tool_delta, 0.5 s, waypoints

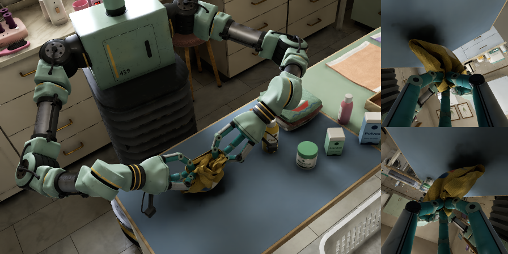R -96 756 604, 73 53 43, -49 -2 87, 3, tips 0 -10 143, 7 4 142, -10 3 143. L -17 757 649, -76 53 -38, 46 2 -89, 5, tips 0 11 143, 7 -5 143, -10 -3 144. Base. Camera 1704, -9 70 71, 99 12 0

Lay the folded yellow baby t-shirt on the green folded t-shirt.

R411564470520485441510t500519488i477486482m525488480 L435434431476486556507t500481488i477514482m527512480 B500500500
